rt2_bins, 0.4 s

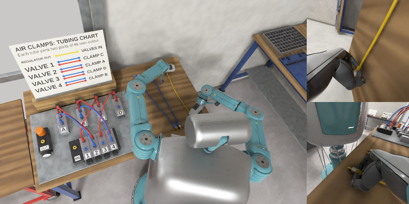R 386 -50 -3, -38 -32 -87, -60 80 -4, 4, tips 17 33 106, 18 61 107, 7 44 74. L 744 192 0, 41 29 -86, -54 84 3, 4, tips 18 -33 106, 18 -60 108, 6 -43 74. Base. Camera -192 261 1125, 51 -2 -86, 17 -98 12

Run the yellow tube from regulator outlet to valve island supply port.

0 128 128 129 128 128 128 255 129 133 126 130 123 125 128 128 127 128 128 128 128 128 128 254 129 118 122 129 136 122 128 128 126 128 128 128
